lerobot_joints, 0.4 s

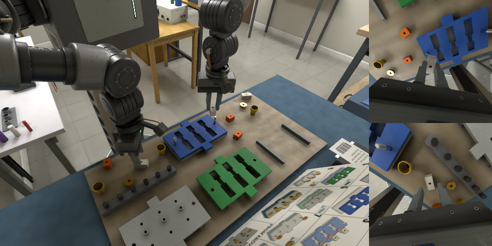R joints 99 24 -115 117 -67 -3 -46, 448 -174 68, 0 0 -100, 72 -69 0, 35. L joints 103 15 -113 107 -68 7 -43, 483 114 110, 0 0 -100, -69 -72 0, 19. Torso joints 780. Camera 799 -312 554, -52 48 -71, 68 73 -1
{"right_j1.pos": 98.7, "right_j2.pos": 24.0, "right_j3.pos": -115.4, "right_j4.pos": 116.6, "right_j5.pos": -66.8, "right_j6.pos": -2.5, "right_j7.pos": -46.1, "right_grip.pos": 32, "left_j1.pos": 103.5, "left_j2.pos": 14.8, "left_j3.pos": -113.1, "left_j4.pos": 107.0, "left_j5.pos": -67.6, "left_j6.pos": 6.8, "left_j7.pos": -43.0, "left_grip.pos": 18, "t1.pos": 779.8}

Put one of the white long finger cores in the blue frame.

{"right_j1.pos": 98.7, "right_j2.pos": 23.8, "right_j3.pos": -115.4, "right_j4.pos": 116.7, "right_j5.pos": -66.8, "right_j6.pos": -2.5, "right_j7.pos": -45.8, "right_grip.pos": 32, "left_j1.pos": 97.0, "left_j2.pos": 2.9, "left_j3.pos": -109.9, "left_j4.pos": 90.3, "left_j5.pos": -70.4, "left_j6.pos": 6.7, "left_j7.pos": -13.1, "left_grip.pos": 0, "t1.pos": 779.9}
